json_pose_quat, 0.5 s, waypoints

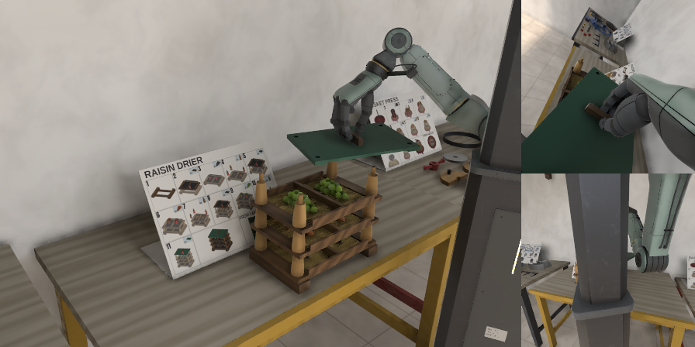R 6 434 349, 1 -1 -100, -66 75 -1, 9, tips 20 42 149, 31 70 150, 8 70 150, -13 52 68. Base. Camera -1239 168 782, 84 36 -41, 40 -92 1
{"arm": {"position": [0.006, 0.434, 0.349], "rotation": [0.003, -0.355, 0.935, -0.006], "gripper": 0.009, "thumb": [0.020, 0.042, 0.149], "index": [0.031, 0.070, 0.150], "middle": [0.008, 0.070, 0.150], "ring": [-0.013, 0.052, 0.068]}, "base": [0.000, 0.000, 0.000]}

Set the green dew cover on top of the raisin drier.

{"arm": {"position": [-0.101, 0.487, 0.329], "rotation": [0.001, -0.513, 0.858, 0.002], "gripper": 0.000, "thumb": [0.022, 0.060, 0.143], "index": [0.029, 0.060, 0.147], "middle": [0.007, 0.061, 0.146], "ring": [-0.013, 0.051, 0.068]}}
